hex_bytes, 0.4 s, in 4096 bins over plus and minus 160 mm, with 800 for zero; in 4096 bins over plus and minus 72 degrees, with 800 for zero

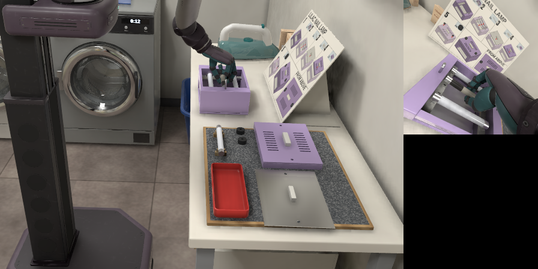R 104 608 1420, 12 99 0, 99 -12 3, 6, tips 16 36 124, 23 57 125, 7 58 125, -9 40 59, -21 39 53. Base. Camera 685, 3 50 86, 100 -5 0

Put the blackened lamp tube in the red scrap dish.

8008266B2800800800FFF8008008008008008008008008008008008007FB80D7F6800800800
